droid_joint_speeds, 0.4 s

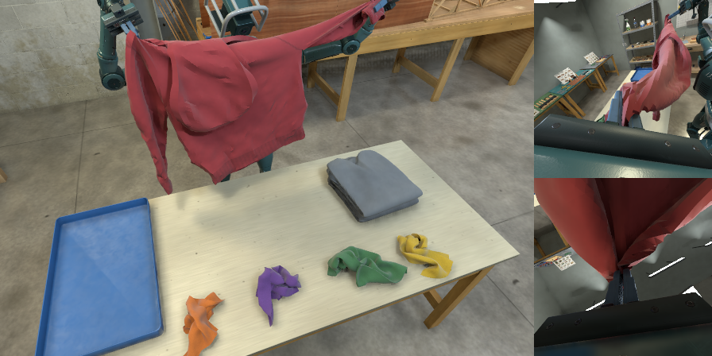R joints 134 81 -57 102 -80 90 -149, 339 -398 1553, 93 26 -26, -19 95 25, 4. L joints 121 74 -47 58 -46 109 -59, 329 472 1542, 50 -84 -22, -80 -34 -49, 5. Torso joints 495. Base. Camera 1432 -355 1938, -67 24 -70, 34 94 0

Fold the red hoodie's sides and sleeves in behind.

[0.17, 0.04, 0.19, 0.21, 0.20, 0.46, 0.28, 1.00, -0.11, 0.41, 0.09, 0.38, 0.25, 0.08, 0.13, 1.00, 0.000, 0.000, 0.000, 0.000]
